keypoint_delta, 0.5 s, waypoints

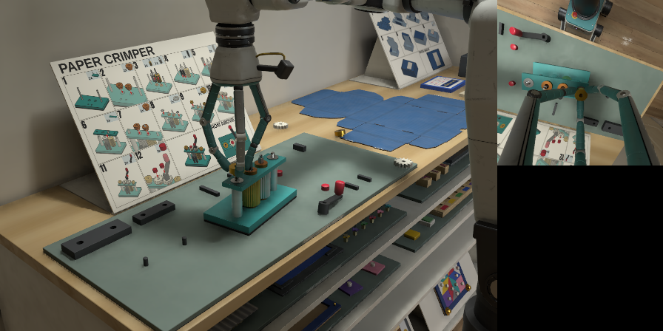R -22 365 828, 0 100 -2, -80 -1 -60, 20, tips 0 -15 199, 15 9 200, -15 9 199. Base. Camera 485, 0 40 92, 100 1 0

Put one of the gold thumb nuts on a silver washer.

R500504502487500489511500507t500510497i484491494m513493495 B500500500
